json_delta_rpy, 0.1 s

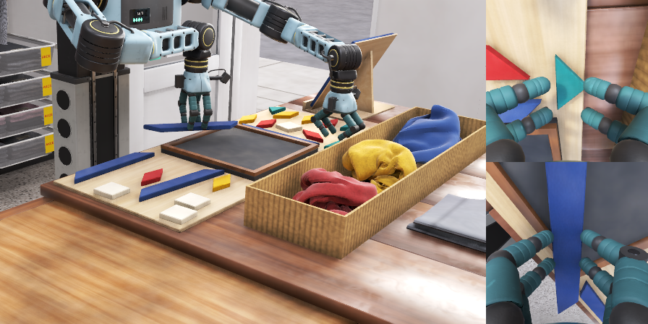R 324 -45 78, 0 -1 -100, 86 -51 0, 28, tips 19 -22 130, 19 22 131, -19 23 131, -19 -22 131. L 593 220 32, 0 0 -100, 100 -4 0, 29, tips 19 22 109, 19 -23 109, -19 -23 109, -19 23 109. Base. Camera 1428 -1368 594, -55 77 -34, 80 60 5

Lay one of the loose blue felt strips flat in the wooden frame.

{"right": {"position": {"x": -0.9, "y": 12.1, "z": -3.0}, "rotation": {"roll": -0.1, "pitch": -0.2, "yaw": 6.3}, "grip": 0.12}, "left": {"grip": 0.25}}
